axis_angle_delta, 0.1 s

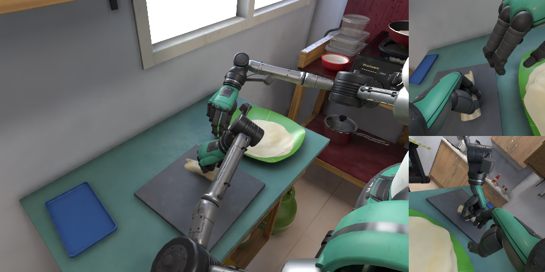R 547 -112 85, -7 27 -96, -22 93 28, 40, tips 15 19 125, 24 75 125, 6 75 126, -10 40 66, -22 39 59. L 495 -20 28, -1 -24 -97, -89 -44 11, 0, tips 15 -36 125, 16 -56 126, 6 -43 74, -10 -40 66, -21 -39 59. Base. Camera 150 411 611, 51 -57 -65, -74 -67 0

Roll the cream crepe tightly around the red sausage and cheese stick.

right position: 0.0 0.0 0.0; gripper: 4.0; thumb: 0.0 0.1 0.0; index: 0.0 0.0 0.0; middle: 0.0 -0.1 0.0; ring: 0.0 0.0 0.0; little: 0.0 0.0 0.0
left position: 0.0 0.1 -0.1; rotation: -0.01 0.01 -1.00 6.5; thumb: 0.0 0.0 0.0; index: -0.1 -0.3 0.1; middle: 0.0 0.0 0.1; ring: 0.0 0.0 0.1; little: 0.0 0.0 0.0
base: 0.0 0.0 0.0
